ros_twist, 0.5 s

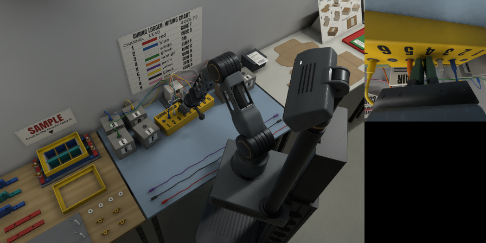R 466 -256 83, 49 -10 -87, 18 98 -2, 10. Base. Camera 79 667 1242, 24 -57 -78, -94 -34 -4

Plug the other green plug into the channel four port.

twist: {linear: {x: -0.001, y: 0.000, z: 0.001}, angular: {x: 0.00, y: 0.00, z: 0.00}}
gripper: {position: 0.025}
cmd_vel: {linear: {x: 0.000, y: 0.000}, angular: {z: 0.000}}
